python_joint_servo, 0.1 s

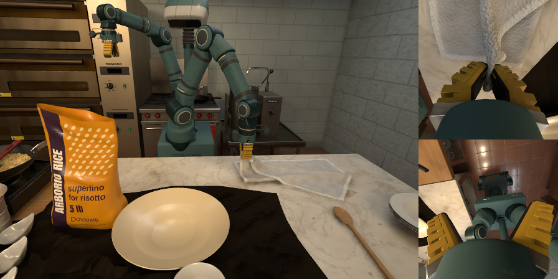R joints -44 19 6 77 -15 99 49, 390 48 448, 0 0 -100, 0 -100 0, 87. L joints 26 -20 -104 124 -10 36 53, -218 449 85, 0 0 -100, 0 100 0, 2. Torso joints 128. Camera 5 1302 490, -8 -93 -36, -100 8 2
right.servo_j([-0.759, 0.333, 0.105, 1.340, -0.262, 1.736, 0.854])
right.gripper.move(0.087)
left.servo_j([0.459, -0.353, -1.819, 2.167, -0.175, 0.632, 0.930])
left.gripper.move(0.002)
torso.move(0.128)

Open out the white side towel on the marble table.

left.servo_j([0.405, -0.387, -1.906, 2.230, -0.229, 0.538, 0.942])
left.gripper.move(0.003)
